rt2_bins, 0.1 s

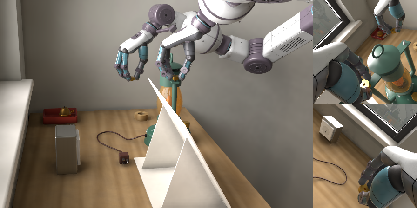R 727 -441 202, 4 2 -100, 94 34 5, 15, tips 21 39 153, 33 74 154, 9 75 154. L 601 -210 264, 1 0 -100, -94 34 -1, 15, tips 21 -40 153, 34 -75 154, 9 -76 154. Base. Camera 823 1136 598, -11 -95 -30, -99 11 3

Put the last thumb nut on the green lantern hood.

0 124 131 132 128 128 130 255 128 128 128 128 128 128 128 128 128 128 128 128 128 128 128 255 126 137 131 129 123 130 129 122 130 128 128 128
